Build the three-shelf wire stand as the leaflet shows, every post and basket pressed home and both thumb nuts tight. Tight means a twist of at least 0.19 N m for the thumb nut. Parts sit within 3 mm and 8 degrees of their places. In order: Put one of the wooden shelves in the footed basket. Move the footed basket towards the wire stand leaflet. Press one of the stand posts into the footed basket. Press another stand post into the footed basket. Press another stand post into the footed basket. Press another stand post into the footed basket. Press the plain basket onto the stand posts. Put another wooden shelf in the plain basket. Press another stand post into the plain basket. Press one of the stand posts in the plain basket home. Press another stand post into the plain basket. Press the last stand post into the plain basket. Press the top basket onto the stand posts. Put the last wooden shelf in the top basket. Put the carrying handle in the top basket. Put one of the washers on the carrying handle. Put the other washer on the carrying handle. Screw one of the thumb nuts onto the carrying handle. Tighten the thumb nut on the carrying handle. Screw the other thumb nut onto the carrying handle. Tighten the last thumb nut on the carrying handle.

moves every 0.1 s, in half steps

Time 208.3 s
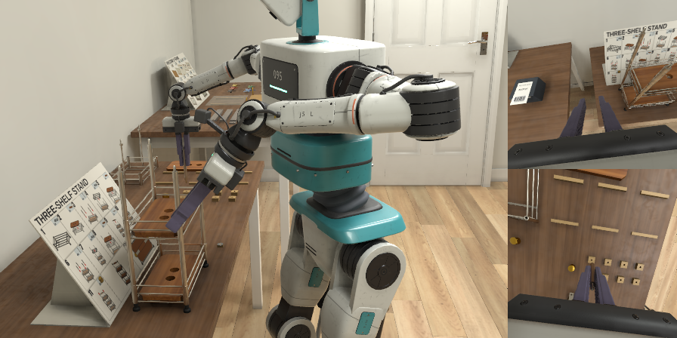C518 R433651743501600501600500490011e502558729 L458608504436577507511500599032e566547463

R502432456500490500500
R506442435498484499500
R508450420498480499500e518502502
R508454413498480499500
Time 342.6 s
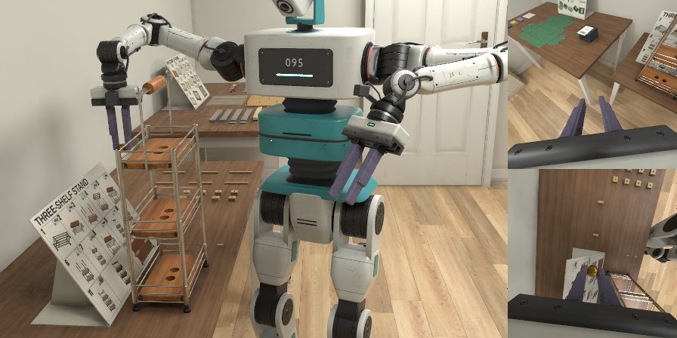C518 R405604633501600500599499489024e422529708 L541603517448577462441500581032e648543559

R486456422
R486458432
R487464442e453634406
R491472454e471594415
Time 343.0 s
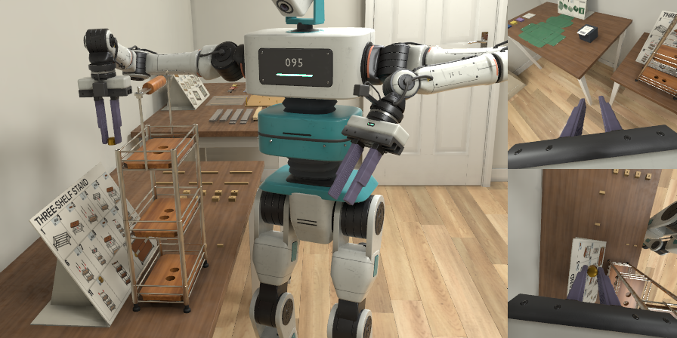C518 R402596619502600499599498489024e409554691 L541603517448577462441500581032e648543559

R495474459e481530436
R496476462e487490454
R493474462499498502500e490478463
R495472456500496500500e491470459
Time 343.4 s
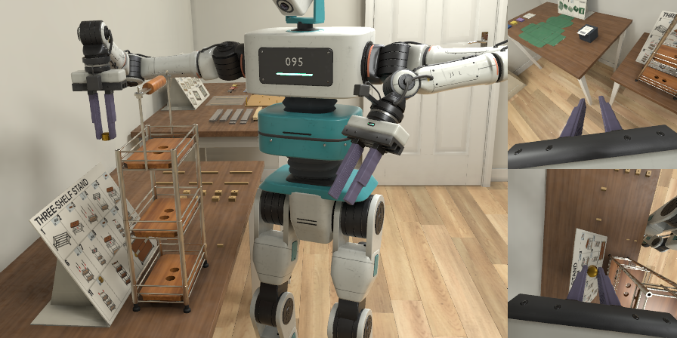C518 R401590610501600500600499490024e406556679 L541603517448577462441500581032e648543559

R496466447500496500500e491464451 Le500506500
R497460441499494502500e494460446
R500448433497490501500e498452437 Le501506503
R503438424497488501500e503438428
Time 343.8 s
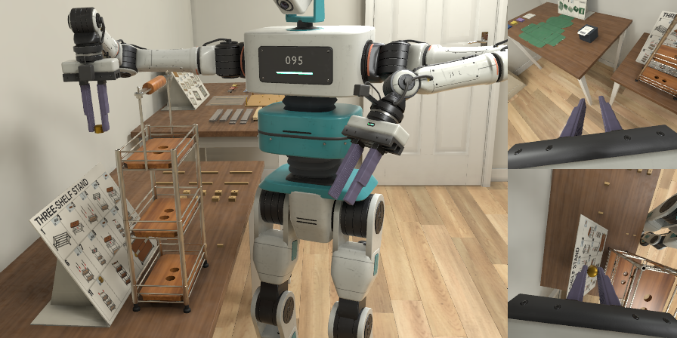C518 R401582597501600501600499496024e405547667 L541604517448577462441500581032e648543559

R504426422499484502500e510432421
R511422424499480502500e518426424
R515428429499478502500e525428431
R517428433499476502500e533430433
